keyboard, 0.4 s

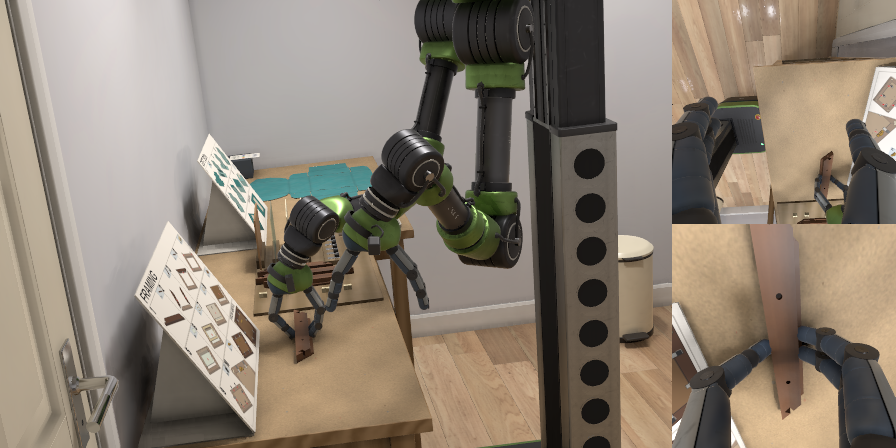R -144 684 1608, 8 100 1, 99 -8 7, 24, tips 0 -20 145, 12 21 146, -12 21 146. L 12 505 1275, -2 100 -2, -100 -2 8, 126, tips 0 75 145, 12 -74 147, -12 -74 147. Base. Camera 1502, -3 28 96, 99 11 0

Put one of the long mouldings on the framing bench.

R> r1 z3 thumb 0 -12 3 index 0 12 3 middle 0 12 3
